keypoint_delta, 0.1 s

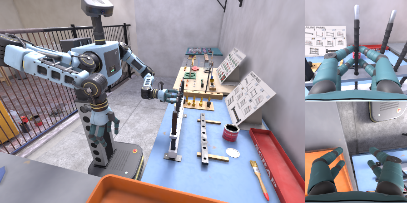R -195 396 456, 0 100 1, 38 0 92, 59, tips 19 -38 131, 19 37 131, -19 37 131, -19 -37 131. L 151 399 791, 93 0 -36, -36 -1 -93, 7, tips 19 12 131, 19 -11 131, -19 -11 131, -19 13 131. Base. Camera 618, -1 47 88, 100 3 0

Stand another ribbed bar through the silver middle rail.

R500500500498500496502500504t500500500i500500500m500500500r500500500 L500502501502500506497500493t500496499i500506498m500505498r500494498 B500500500
